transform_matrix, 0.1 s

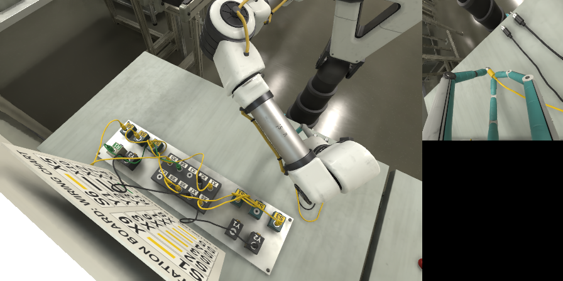R 389 -51 71, -50 -26 -83, 78 27 -56, 17, tips 0 -22 200, 9 8 199, -8 8 199. Base. Camera 771 -139 688, -40 -22 -89, -46 89 -2
matrix: -0.373 0.781 -0.501 0.389 0.926 0.275 -0.260 -0.051 -0.065 -0.561 -0.825 0.071; gripper: 0.017; thumb: 0.000 -0.022 0.200; index: 0.009 0.008 0.199; middle: -0.008 0.008 0.199
base: 0.000 0.000 0.000

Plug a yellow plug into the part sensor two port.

matrix: -0.318 0.880 -0.353 0.412 0.944 0.260 -0.201 -0.051 -0.085 -0.397 -0.914 0.097; gripper: 0.002; index: 0.005 0.007 0.199; middle: -0.004 0.007 0.199
